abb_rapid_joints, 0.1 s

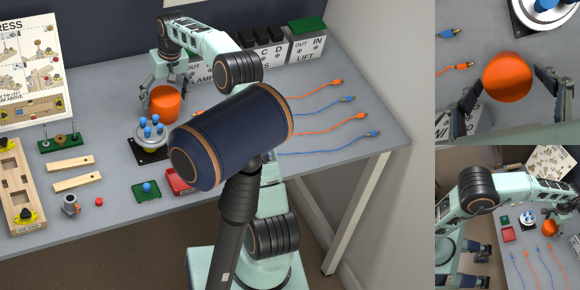R joints -9 48 8 70 -7 63 4, 627 149 910, 0 0 -100, -25 97 0, 110. Torso joints 329. Base. Camera -798 423 2427, 62 -20 -76, -17 -98 12
MoveAbsJ [-9.3,47.9,8.1,69.9,-6.6,62.7,3.5], vmax, fine, tool0;
g_MoveTo 110.2;
Set_torso [329.4];
Set_base [0.0,0.0,0.0];

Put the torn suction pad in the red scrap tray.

g_MoveTo 111.5;
Set_base [0.0,-0.1,0.0];
